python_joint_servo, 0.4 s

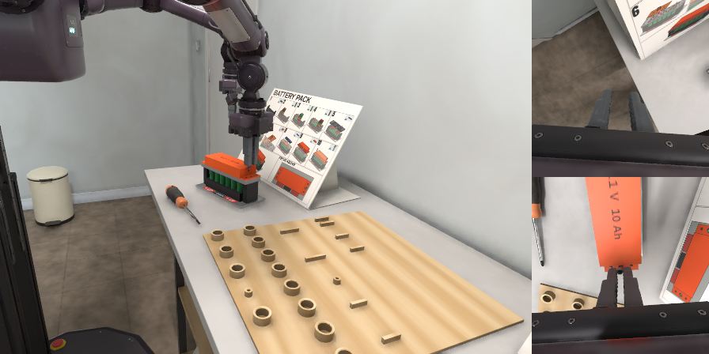R joints 95 12 -114 78 -69 9 36, 521 -47 121, 0 -1 -100, 86 51 0, 7. L joints 107 48 -124 83 -70 14 -78, 540 340 172, 0 0 -100, -37 -93 0, 23. Torso joints 840. Base. Camera 326 -893 389, 26 91 -34, 97 -26 5
right.servo_j([1.651, 0.216, -1.986, 1.366, -1.197, 0.149, 0.631])
right.gripper.move(0.007)
left.servo_j([1.872, 0.840, -2.164, 1.442, -1.228, 0.244, -1.366])
left.gripper.move(0.023)
torso.move(0.840)
base.move(0.000, 0.000, 0.000)

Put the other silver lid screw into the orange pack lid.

right.servo_j([1.648, 0.216, -1.989, 1.357, -1.194, 0.150, 0.622])
right.gripper.move(0.000)
